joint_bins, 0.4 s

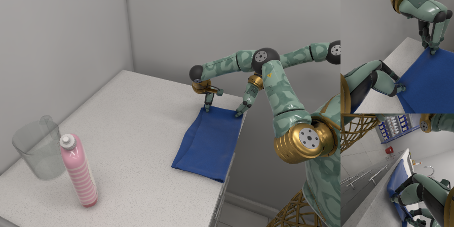R joints 112 -8 36 63 26 -54 -137, 393 108 28, 18 39 -90, -70 69 16, 0, tips 12 34 105, 13 47 106, 6 38 53. L joints 120 -14 -42 82 -97 68 77, 463 193 27, -14 3 -99, -69 71 12, 0, tips 13 -27 105, 15 -40 105, 6 -38 53. Torso joints 683. Camera -196 599 632, 72 -27 -64, -36 -93 -1

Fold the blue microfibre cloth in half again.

167 142 139 135 128 107 146 0 128 128 128 128 128 128 128 128 128 156 125 112 103 103 163 174 0 128 128 128 128 128 128 128 128 128 128
